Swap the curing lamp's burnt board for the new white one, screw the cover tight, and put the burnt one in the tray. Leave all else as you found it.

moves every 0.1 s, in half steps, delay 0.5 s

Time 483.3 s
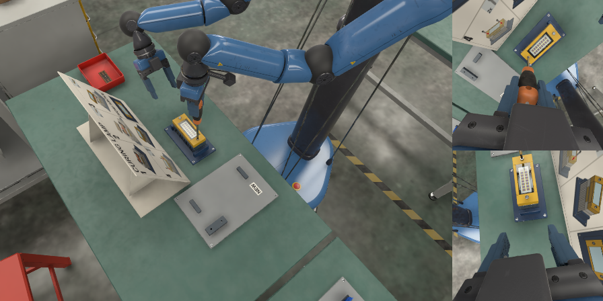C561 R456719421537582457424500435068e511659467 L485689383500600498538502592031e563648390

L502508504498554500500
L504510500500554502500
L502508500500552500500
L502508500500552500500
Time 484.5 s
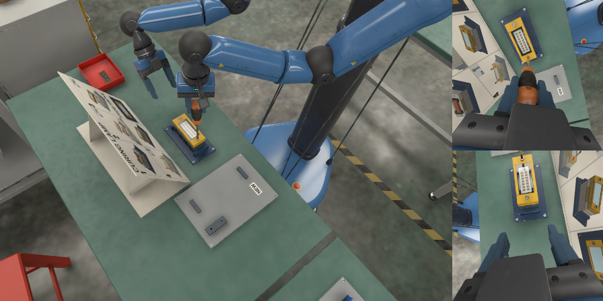C561 R456719421537582457424500435068e511659467 L485689383499600499600501497031e563648390

L502496500500496500500
L502496500500492500500
L502496500500494500500
hold
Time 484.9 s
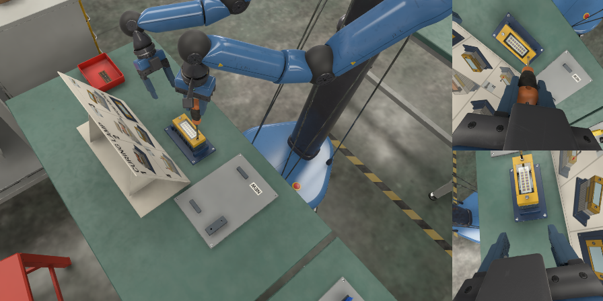C561 R456719421537582457424500435068e511659467 L485689383499600500592501460031e563648390

L502494500
L500494500
hold
L500498500
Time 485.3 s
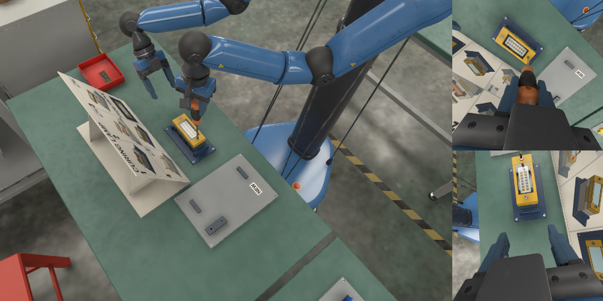C561 R456719421537582457424500435068e511659467 L485689383499600500592502461031e564648390

hold
hold
hold
hold
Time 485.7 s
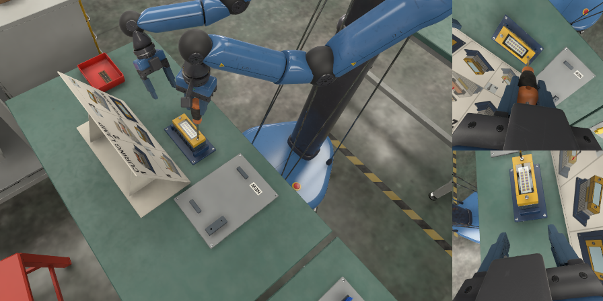C561 R456719421537582457424500435068e511659467 L485688383499600500592501461031e563648390

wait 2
L500498500
L500498500500480500500
L500498500500446500500
L500498500500424500500
L500498502500418500500
L500500502500418500500
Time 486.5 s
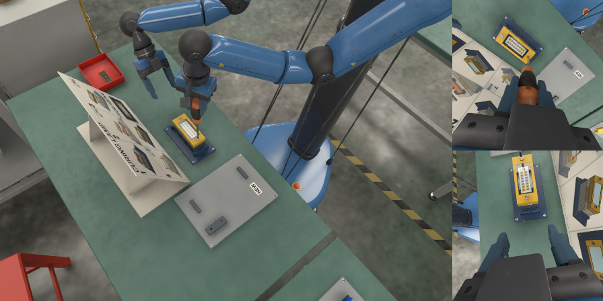C561 R456719421537582457424500435068e511659467 L485688383499600500592501461031e563648390

L502500500500418500500
L502498500500416500500
L502498500500416500500
L500500500500418500500
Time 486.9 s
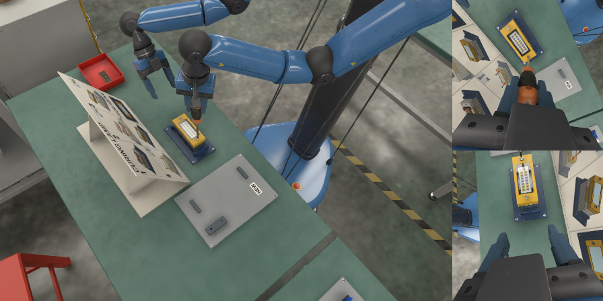C561 R456719421537582457424500435068e511659467 L485688383499600500600501503031e563648390

L500500500500418500500
L500498502500416500500
L502498498502416500500
L500500498502416500500
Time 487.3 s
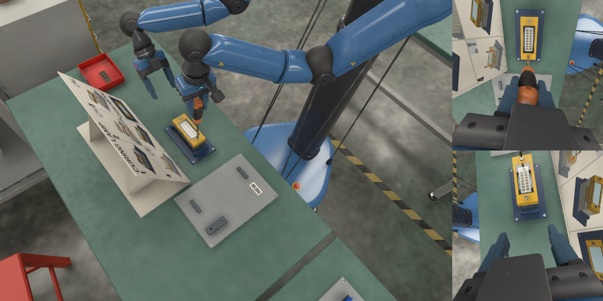C561 R456719421537582457424500435068e511659467 L485688383499600499578501562031e563648390

L500500500500416500500
L500498500500416500500
L500498500500418500500
L502498502500418500500
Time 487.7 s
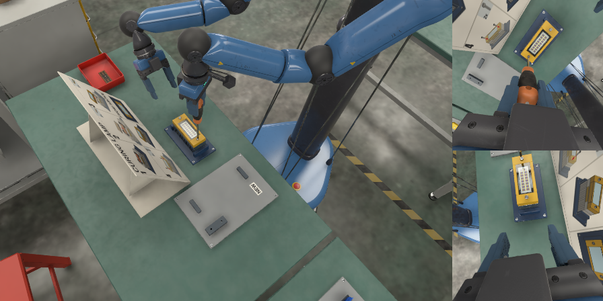C561 R456719421537582457424500435068e511659467 L485688383500600499526501597031e563648390

L502498502500416500500
L502498502500416500500
L500498500500416500500
L500500500500436500500
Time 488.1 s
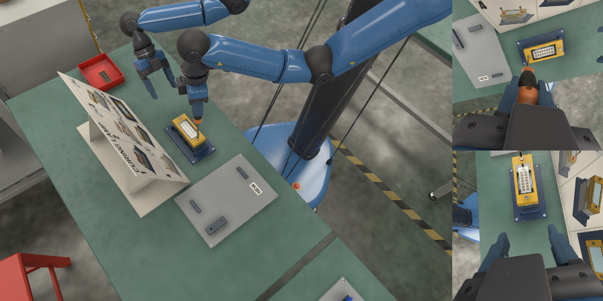C561 R456719421537582457424500435068e511659467 L485688383501600499462501593031e562647390

L500500500500470500500
hold
hold
hold
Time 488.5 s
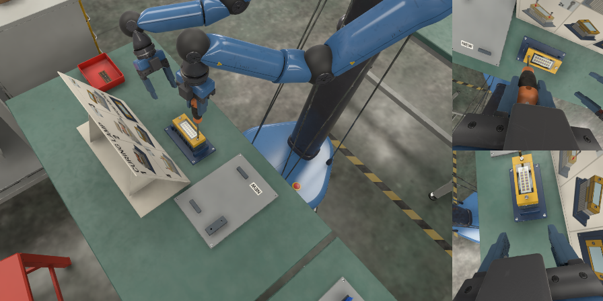C561 R456719421537582457424500435068e511659467 L485688383501600500414501552031e562647390

hold
hold
hold
L500498500
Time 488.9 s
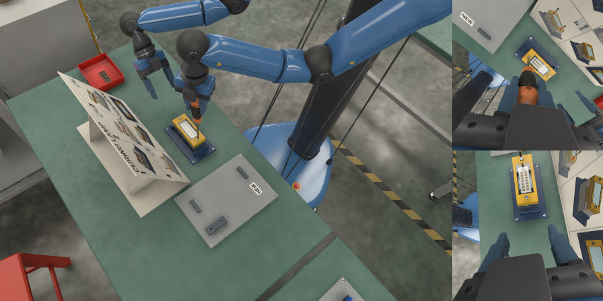C561 R456719421537582457424500435068e511659467 L485688383501600500405501533031e562647390

L498498500
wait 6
L502500502
L502502502
L500504500
L500506500
L500504500
L500504500
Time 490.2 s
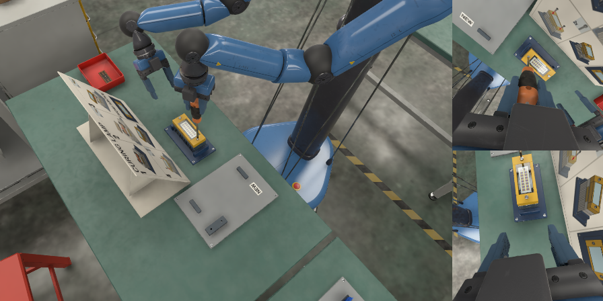C561 R456719421537582457424500435068e511659467 L485688383501600500405501533031e562647390

L500506500
hold
L502504500
hold
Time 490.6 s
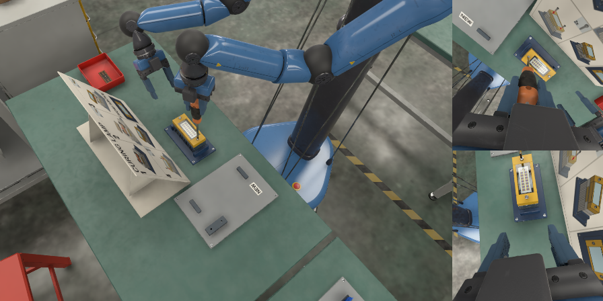C561 R456719421537582457424500435068e511659467 L485689383501600500405501533031e562647390

hold
L500506500
hold
hold
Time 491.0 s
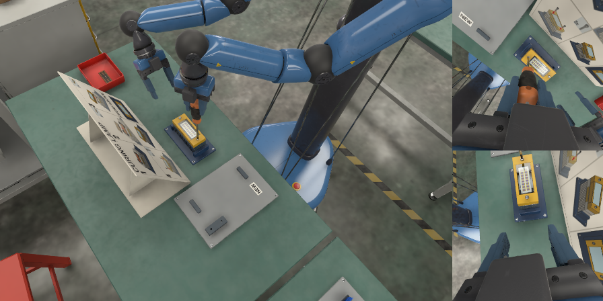C561 R456719421537582457424500435068e511659467 L485689383501600500405501533031e562647390

hold
L500508500
L502508500500510500500
L502508500500532500500
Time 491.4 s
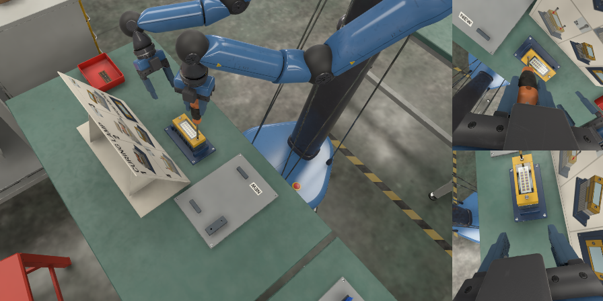C561 R456719421537582457424500435068e511659467 L485689383501600500405501533031e562647390

L502508500500548500500
L502508500500552500500
L502508500500552500500
L502508500500554500500
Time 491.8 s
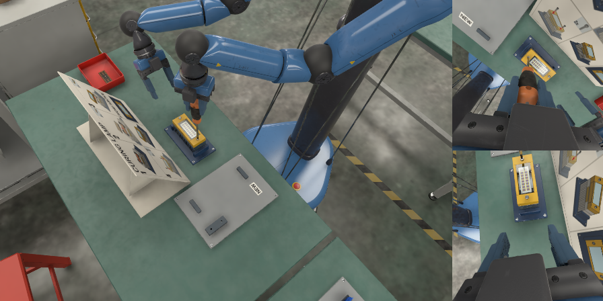C561 R456719421537582457424500435068e511659467 L485689383501600500407501536031e562647390

L502508500500554500500
L498508500500552498500
L498508500500552498500
L502508500500554500500
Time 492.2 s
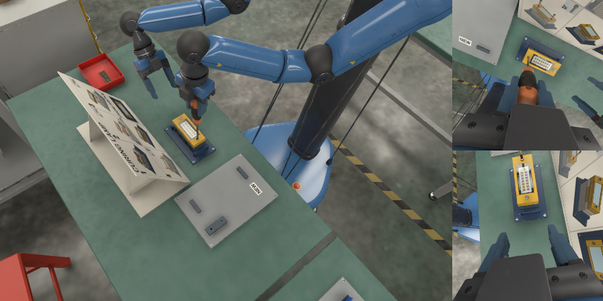C561 R456719421537582457424500435068e511659467 L485689383500600499426501567031e563648390

L502508498502554500500
L502508498502554500500
L502508500500554500500
L500508500500554500500
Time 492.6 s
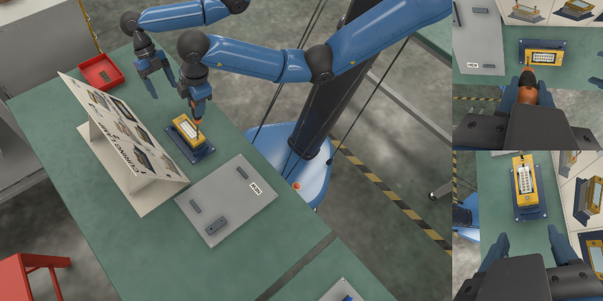C561 R456719421537582457424500435068e511659467 L485689383501600499458502591031e562647390

L498508500500554498500
L498508500500554498500
L502508500500546500500
L502508500500534500500
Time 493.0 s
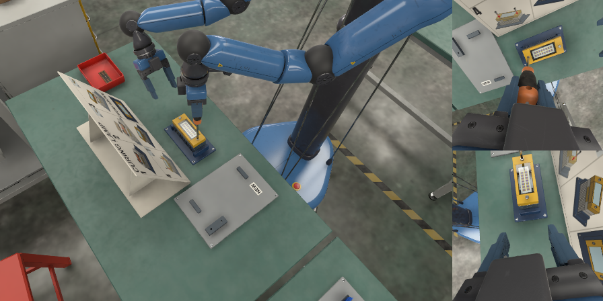C561 R456719421537582457424500435068e511659467 L485689383500600499497501600031e563648390

L500500500500486500500
hold
hold
hold
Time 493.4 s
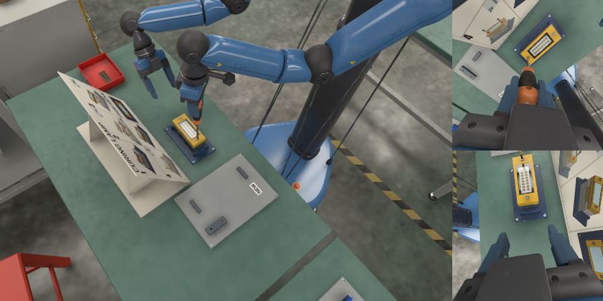C561 R456719421537582457424500435068e511659467 L485689383500600499533501594031e563648390

L500500500
L500502500
L500506500
L500510500
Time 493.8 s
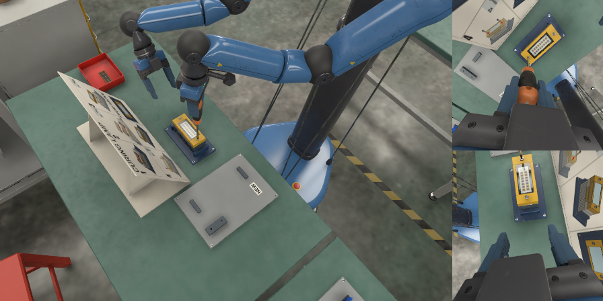C561 R456719421537582457424500435068e511659467 L485689383500600499527501596031e563648390

L500512500
hold
L500514498
hold
L500514500500504500500
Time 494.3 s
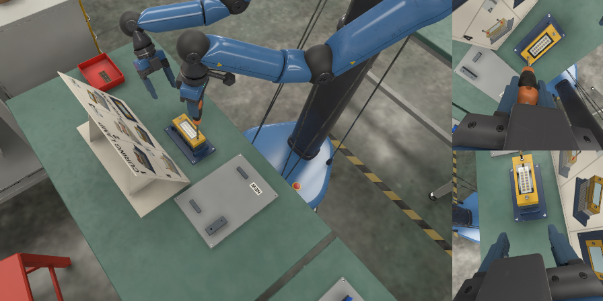C561 R456719421537582457424500435068e511659467 L485689383500600499527501596031e562647390

L500514500500506500500
L500514500500506500500
L500514500500506500500
L500514500500506500500
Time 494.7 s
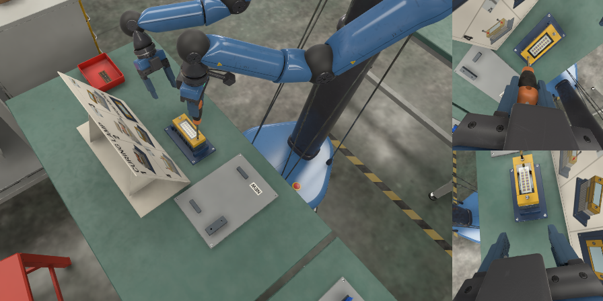C561 R456719421537582457424500435068e511659467 L485689383500600499527501596031e562647390

L500514496502506500500
L500514496502506500500
L500514500500506500500
L500514498500506500500
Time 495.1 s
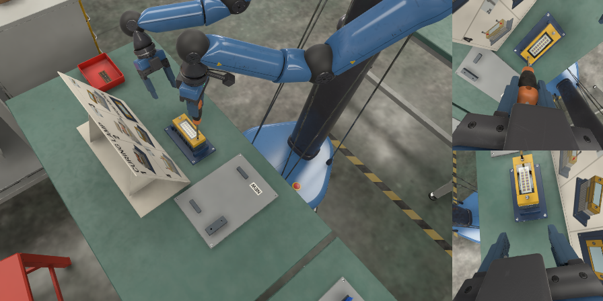C561 R456719421537582457424500435068e511659467 L485689383500600498531501595031e562647390

L500514500500506500500
L500514500500506500500
L500514498500506500500
L502514500500508502500
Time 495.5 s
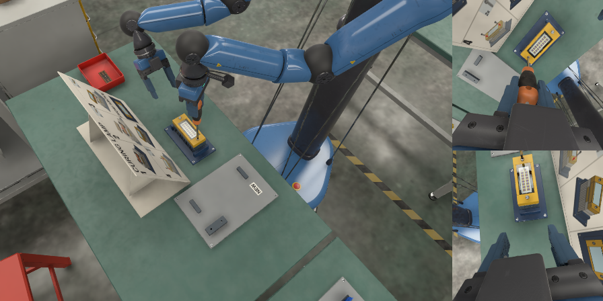C561 R456719421537582457424500435068e511659467 L484689383501600499535501594031e562647390

L502514498500508502500
L500514498500508500500
L500514498500508500500
hold
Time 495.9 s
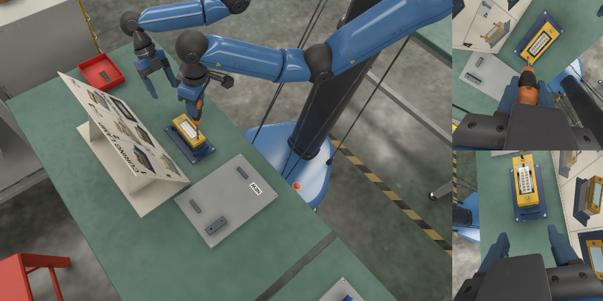C561 R456719421537582457424500435068e511659467 L484689383501600499538501592031e562647390

L500514498500506500500
hold
hold
L500514502498504500500
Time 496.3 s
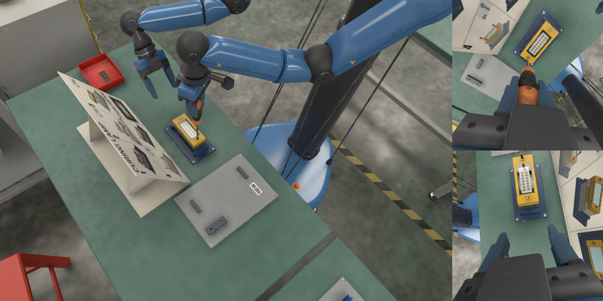C561 R456719421537582457424500435068e511659467 L484689383500600499542501591031e562647390

L500514502498506500500
L500514498500508500500
L500514498500508500500
L504514498500510502500
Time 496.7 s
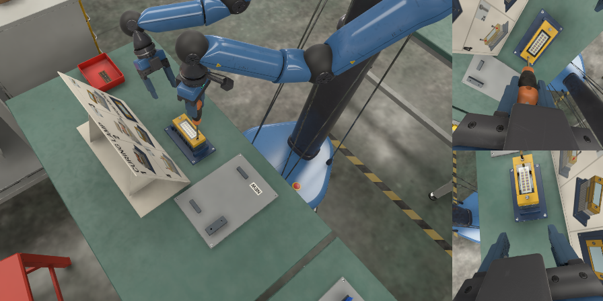C561 R456719421537582457424500435068e511659467 L484689383501600499543500590031e562647390

hold
L500514498500506500500
hold
L500514498500506500500
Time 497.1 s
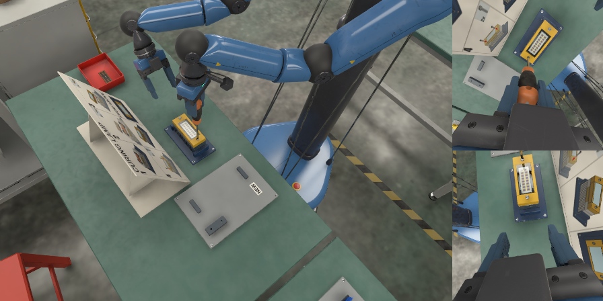C561 R456719421537582457424500435068e511659467 L484689383501600499546501589031e562647390

hold
hold
L500514502498506500500
L500514502498508500500
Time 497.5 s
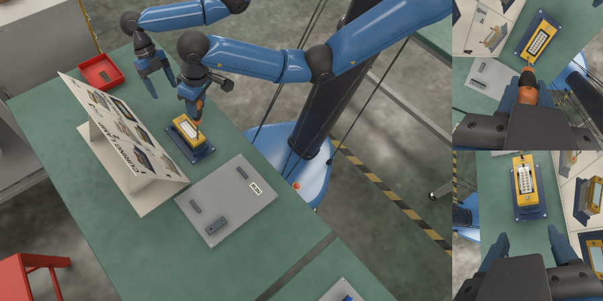C561 R456719421537582457424500435068e511659467 L484689383500600499548501587031e562647390

L500514498500510500500
L500514498500510500500
L500514498500508500500
hold
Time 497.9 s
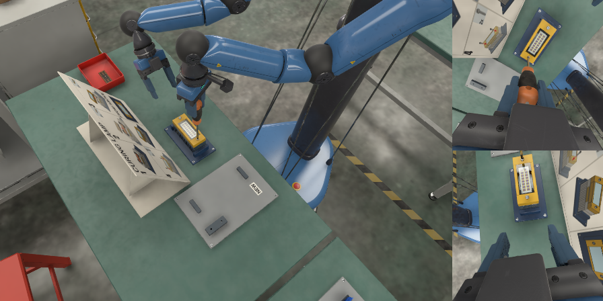C561 R456719421537582457424500435068e511659467 L484689383500600499550501587031e562647390

hold
L500514498500506500500
hold
hold
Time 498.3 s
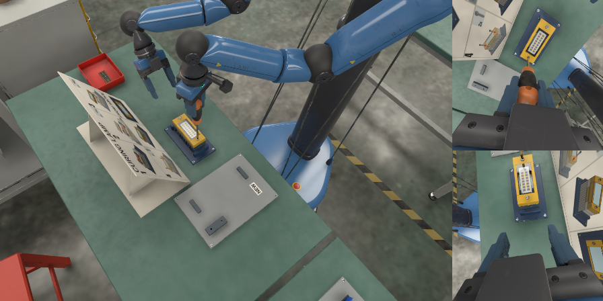C561 R456719421537582457424500435068e511659467 L484689383500600499553501585031e562647390

L498500498500500500500
hold
hold
L500500500
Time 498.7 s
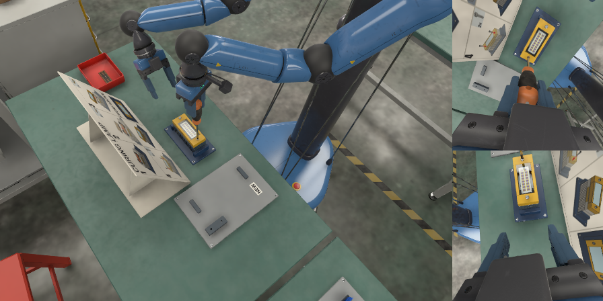C561 R456719421537582457424500435068e511659467 L484689383501600499555500584031e562647390

hold
hold
L500496500
L500492500
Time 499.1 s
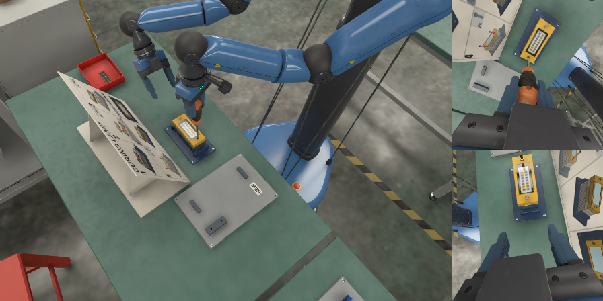C561 R456719421537582457424500435068e511659467 L484689383501600500555500584031e561647390

L498484500
L496478500500500500500
L496472504500488502500
L500484508500474502500
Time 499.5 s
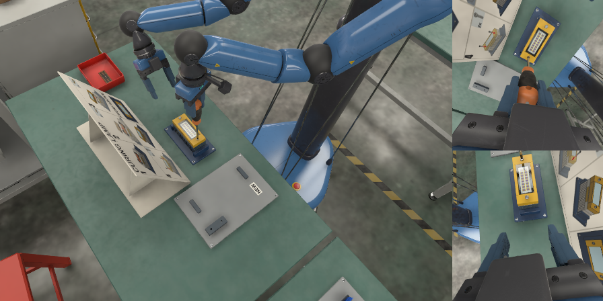C561 R456719421537582457424500435068e511659467 L484689383501600499555500584031e562647390

L495488512498466500500
L492490508500464500500
L494492508500464502500
L494494508500464502500
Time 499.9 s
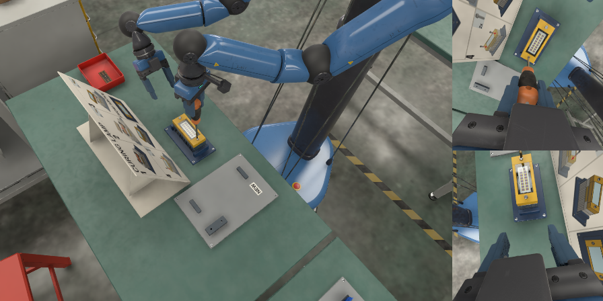C561 R456719421537582457424500435068e511659467 L483687383501600500553500585031e561646390

L493496510500464500500
L495496510500462500500
L495496512500462500500
L493498512500464500500
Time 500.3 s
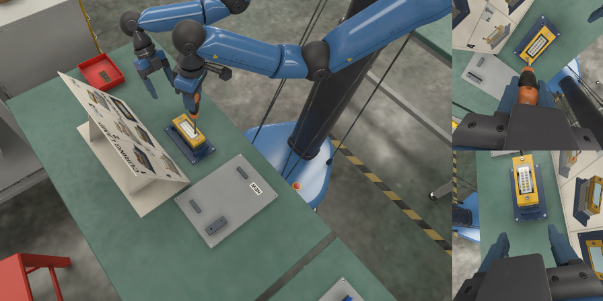C561 R456719421537582457424500435068e511659467 L482684385500600499530501595031e560645391

L493500510500464500500
L493500510500464500500
L491500513500464500500
L493500512500464500500
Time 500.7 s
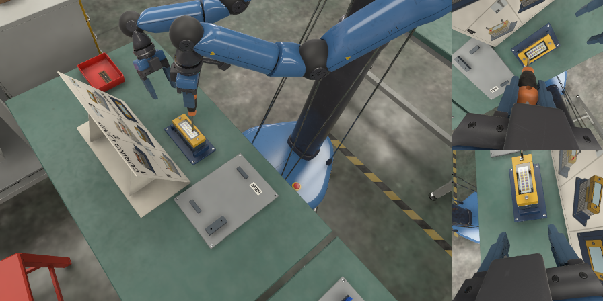C561 R456719421537582457424500435068e511659467 L481683387500600499502501600031e558644392

L497500510500464502500
L495498510500464502500
L493500512500464500500
L491500511500464500500
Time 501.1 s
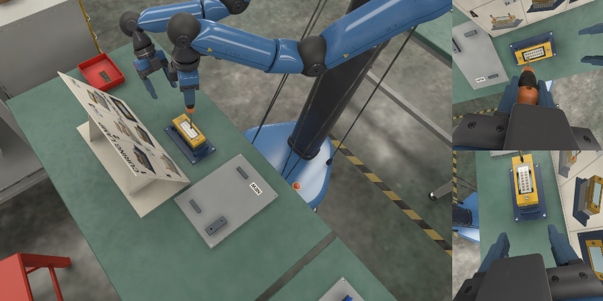C561 R456719421537582457424500435068e511659467 L479683390500600499474501597031e557642393

L491500511500462500500
L491498511500462500500
L491498511500464500500
L493498510500464500500
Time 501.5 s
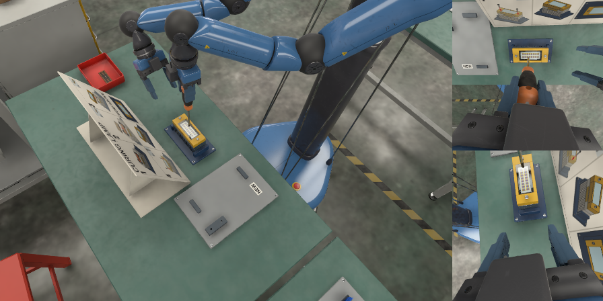C561 R456719421537582457424500435068e511659467 L477683392500600499448501585031e555641394

L495498512500464500500
L497500512500464502500
L495500512500464502500
L493498510500464500500
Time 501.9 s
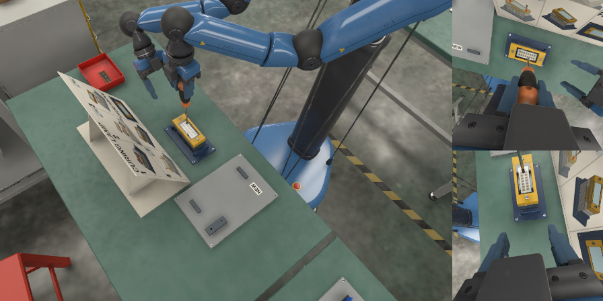C561 R456719421537582457424500435068e511659467 L475684394501600499426501567031e553639395

L493498510500464500500
L491500513500462500500
L493500512500462500500
L493498510500464500500
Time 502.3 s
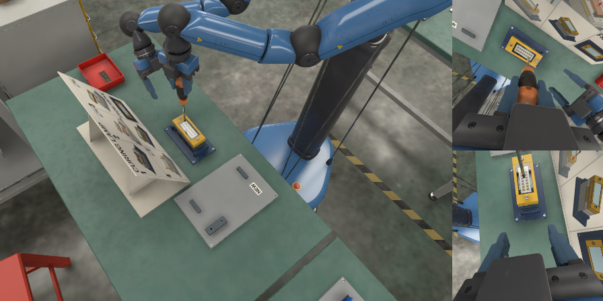C561 R456719421537582457424500435068e511659467 L474684397500600499410501543031e553638397

L493498510500464500500
L495498512500464502500
L497502510500464502500
L494502504502464500500
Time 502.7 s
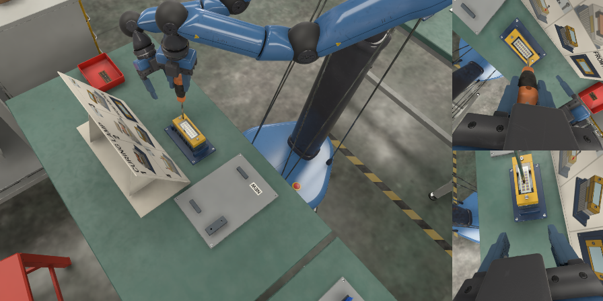C561 R456719421537582457424500435068e511659467 L472684399501600499401501516031e551636398

L496502502502466500500
L498506502500468500500
L498506502500474500500
L498502500500482500500
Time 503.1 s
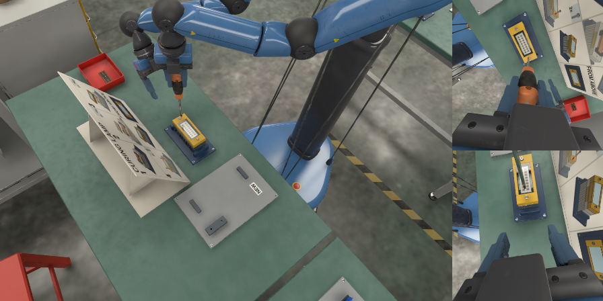C561 R456719421537582457424500435068e511659467 L470684402500600499401500488031e550635399

L500500500500490500500
L502500500
hold
hold
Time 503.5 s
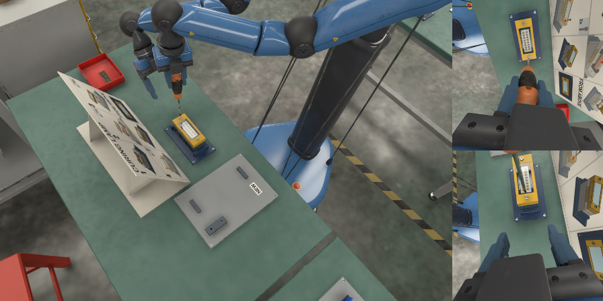C561 R456719421537582457424500435068e511659467 L470685402501600500407501463031e549633399

L500500502
L500502502
L498504504
L498504504
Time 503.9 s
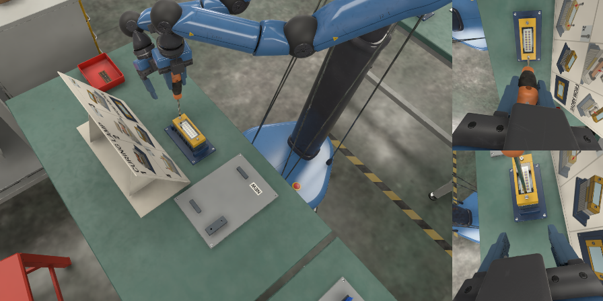C561 R456719421537582457424500435068e511659467 L470685402501600500410501457031e549634399

L498502502
hold
hold
hold
hold
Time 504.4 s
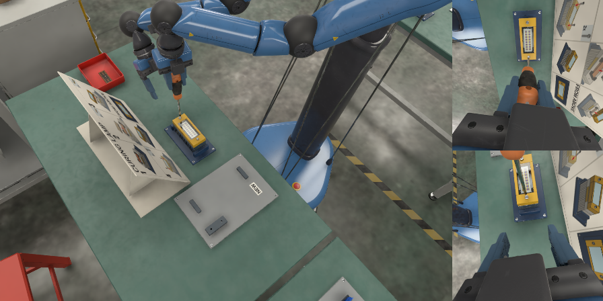C561 R456719421537582457424500435068e511659467 L469686403501600500410501457031e548633399

hold
hold
hold
L502498500
hold
L500496500
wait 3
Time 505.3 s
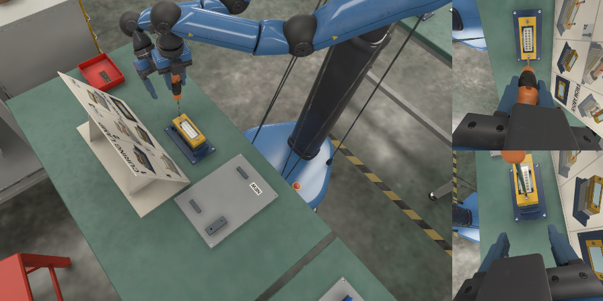C561 R456719421537582457424500435068e511659467 L469687403501600500410501457031e548633399

hold
hold
hold
hold
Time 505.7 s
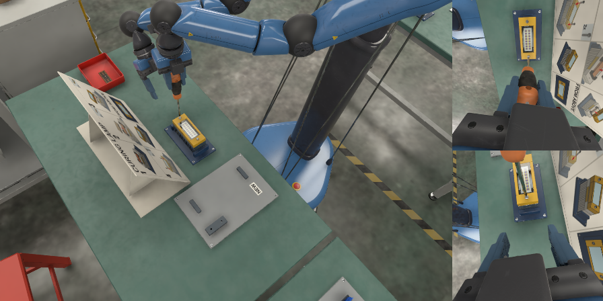C561 R456719421537582457424500435068e511659467 L469686403501600500410501457031e548633399

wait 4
L502500502
L502502502
L502504500
hold
L500502500
L500502500
L500502500
L500504500
hold
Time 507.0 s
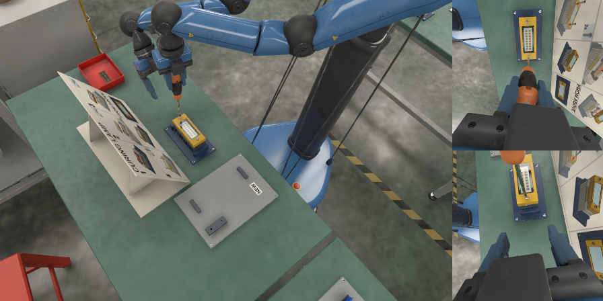C561 R456719421537582457424500435068e511659467 L469687403501600500410501457031e549633399

L502502500
hold
L502504502
hold
